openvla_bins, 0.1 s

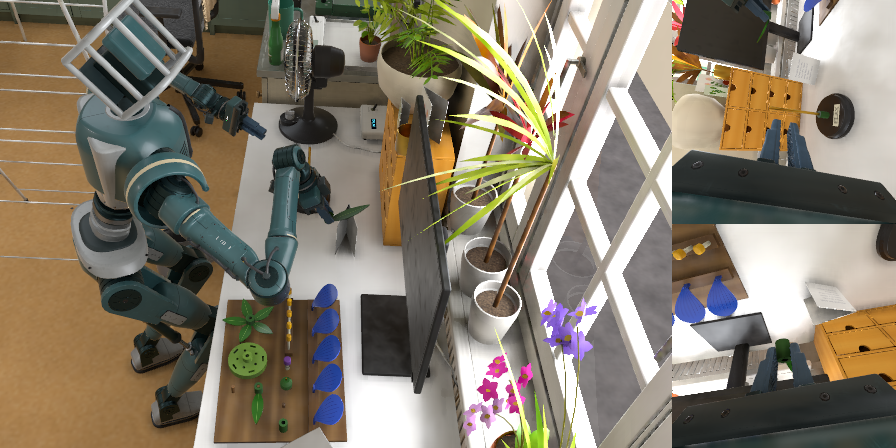R -20 -22 1612, 43 61 66, -6 -71 70, 18. L -222 -269 1883, 83 54 -13, -26 59 77, 11. Base. Camera 2111, 6 -70 -71

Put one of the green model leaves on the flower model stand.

128 117 135 129 119 119 29 128 128 128 128 128 128 26 128 128 128
